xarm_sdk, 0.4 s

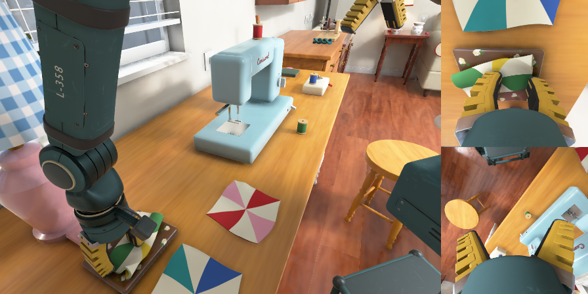R 464 21 314, 0 0 -100, 0 100 0, 87. L 278 624 30, 0 0 -100, -60 80 0, 42. Camera -21 513 402, 81 -21 -54, -28 -96 -4
right.set_servo_cartesian([464.2, 21.0, 313.8, 180.0, 0.0, 180.0])
right.set_gripper_position(848)
left.set_servo_cartesian([277.5, 623.5, 30.2, 180.0, 0.0, -142.9])
left.set_gripper_position(409)

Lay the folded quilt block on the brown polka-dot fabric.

right.set_servo_cartesian([464.1, 21.3, 313.8, 180.0, 0.0, 180.0])
left.set_servo_cartesian([275.1, 626.8, 30.2, 180.0, 0.0, -143.0])
left.set_gripper_position(413)
